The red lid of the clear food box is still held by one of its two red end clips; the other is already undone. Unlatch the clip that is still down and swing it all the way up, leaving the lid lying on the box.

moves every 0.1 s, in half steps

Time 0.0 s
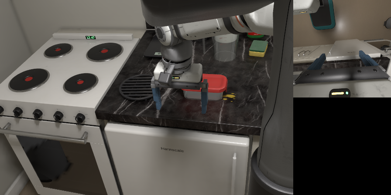C537 R508631406500600500404500527110e554541332

R500500500500500500460
R508500510501504503460
R521500526502510508460
R537502545504520515462
R550504561506526519500
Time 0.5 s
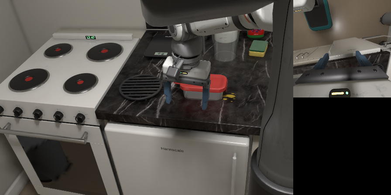C537 R512631411495600501406495534088e556541333

R556506570504530522500
R559510574503530524500
R557512573503530524500
R555512572503530524500
R554514570502530526500
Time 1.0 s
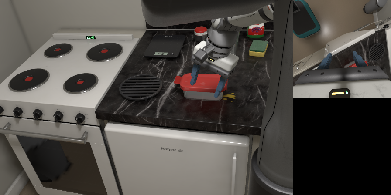C537 R526634430475596508422475557068e561542341

R555518569500530524500
R553522568498528525500
R550522565496528527500
R548522564496528527500
R546522563496528527500
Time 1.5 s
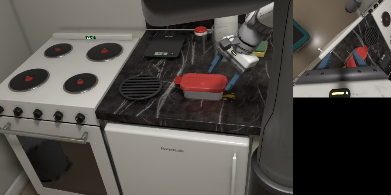C537 R541640449454588515450460577068e568548354

R544524559494526527500
R543526558492526529500
R541526557492526529500
R538526555491524528500
R536526551491524528500
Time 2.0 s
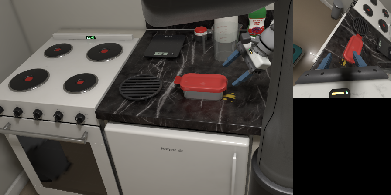C537 R551646463438575521479458588068e577557368

R532528549490522529500
R530528545487522530500
R524528543487520530500
R521526541487520530500
R518526537486520531500
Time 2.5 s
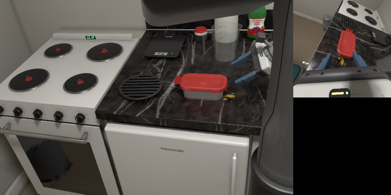C537 R558653474425561526504465594068e585569380

R515524532484518530500
R510524528484516530500
R508524524483516532500
R503524521483516532500
R499520516484512530500
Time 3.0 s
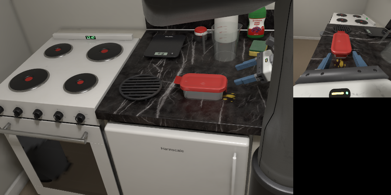C537 R560660482414541530527486595068e591582389

R495514511485510526500
R495512507488508521500
R495508504492506516500
hold
R499500502498502503500
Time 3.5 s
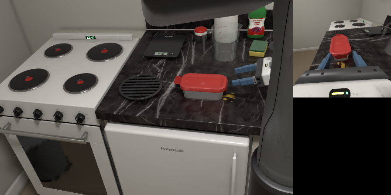C537 R559662483410531531532498595068e593588392

R500498500
hold
hold
R498510499500498500500
R494528498500496500500
R486544500499492502500
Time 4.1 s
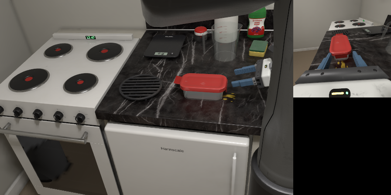C537 R559664483410531531532499595068e593590393

R477554501497492501500
R473546501497494501500
R472532502
R478516504500498500500
R485508504
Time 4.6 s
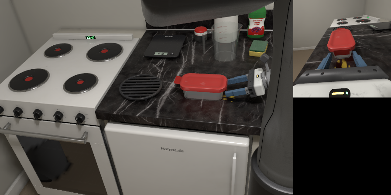C537 R553674484408531526527500596068e590598398

hold
hold
R500500500500500500470
R500500500
hold
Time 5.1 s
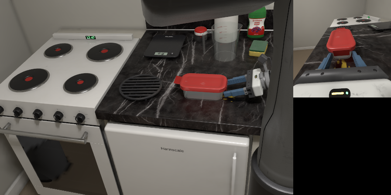C537 R552675484408531526527500596061e590599398

hold
hold
hold
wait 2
R501498498497500493500
R504500498496500485500
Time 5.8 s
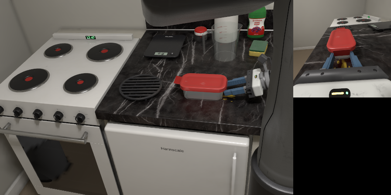C537 R552675484409532525527500596049e590598398

R507500497494500474500
R507500497492500466500
R508498498490500462500
R509498497488500460500
R511498498489500459500
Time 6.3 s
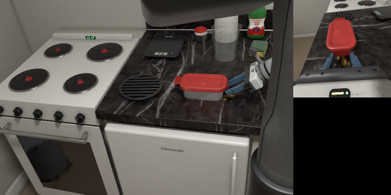C537 R554675483422559522527500596049e586589394

R509496497491500460500
R508496498490500462500
R508496498490500462500
R508496498490500462500
R507494497490500462500
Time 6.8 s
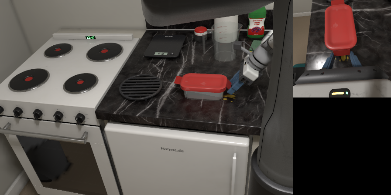C537 R556675483447583515527500596049e579583392

R507492497488500460500
R507494497488500460500
R507494497490500462500
R506494499490500462500
R504492498488500460500
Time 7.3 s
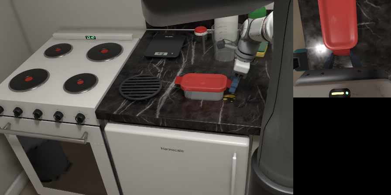C537 R558673482479598506527500596049e570582392

R504492498488500460500
R504492498490500462500
R504492498490500462500
R504492498488500460500
R501492498488500460500
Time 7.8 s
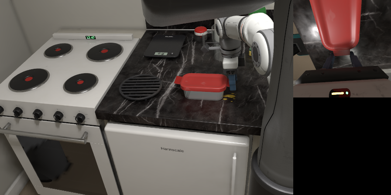C537 R559671482514599496527500596049e561588395

R501492498488500460500
R501492498490500462500
R501492498491500467500
R501492498490500472500
R501494498493500478500
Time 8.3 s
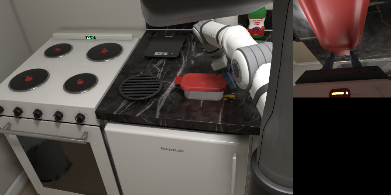C537 R560669482543589488528500596049e552599399

R498498499496500485500
hold
R501500498
hold
hold
R501498498499500497514
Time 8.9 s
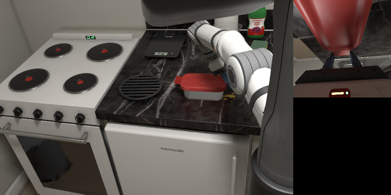C537 R560668482549586486528500596049e550602400

R501500498499500497511
hold
R500500500
R500496500500500500540
R500480500501498503540
